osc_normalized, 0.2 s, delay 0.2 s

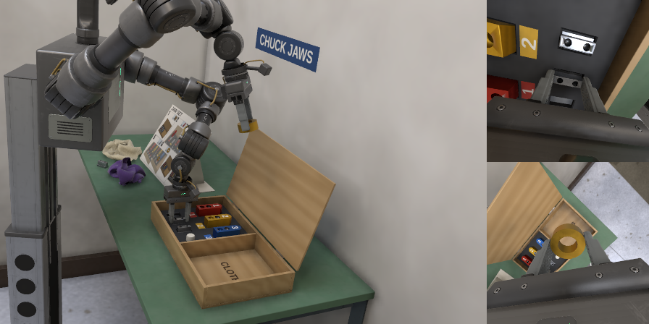R 521 -237 508, 33 -8 -94, -23 -97 0, 53. L 355 57 52, 0 0 -100, -93 -36 0, 45. Base. Camera 389 -1510 880, 10 93 -35, 99 -6 12

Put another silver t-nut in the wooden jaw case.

[0.000, 0.000, 0.000, 0.000, 0.000, 0.000, 0.22, 0.001, 0.003, 0.012, 0.000, 0.000, 0.000, -0.06, 0.000, 0.000, 0.000]
